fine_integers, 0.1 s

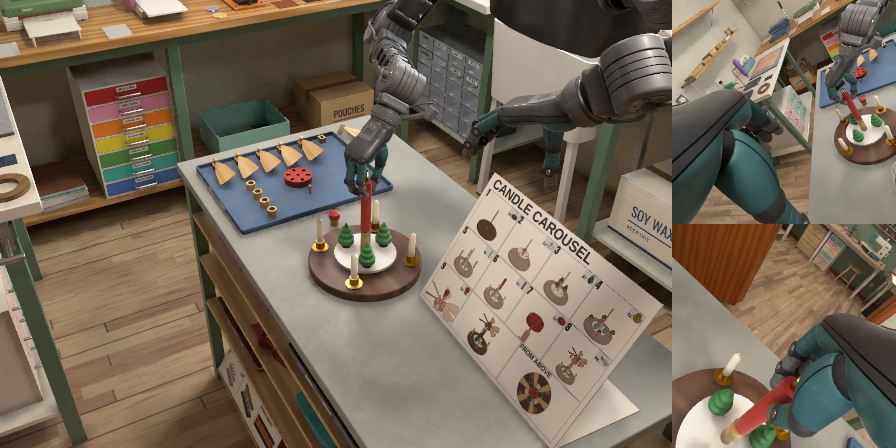R 409 -47 200, 4 3 -100, 96 26 5, 14, tips 15 33 124, 24 61 125, 6 62 125, -10 43 56. L 400 344 461, 7 -16 -98, -40 90 -18, 96, tips 15 12 123, 21 -106 124, 4 -106 125, -13 -107 122. Base. Camera 1013 968 956, -38 -72 -58, -88 47 -1
40897,-4663,19971,19015,24816,818,1351,1521,3274,12375,2393,6066,12517,567,6185,12527,-1007,4296,5581,40035,34424,46065,-6384,30241,-2662,9600,1506,1199,12309,2107,-10566,12423,398,-10619,12530,-1253,-10690,12154,0,0,0

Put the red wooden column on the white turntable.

40851,-4751,19071,19027,24803,825,13,1637,4105,12123,2271,5493,12337,649,5775,12293,-1006,4304,5583,40022,34377,46069,-6384,30243,-2669,9600,1503,1196,12309,2111,-10564,12424,395,-10617,12531,-1256,-10690,12154,-22,1,0
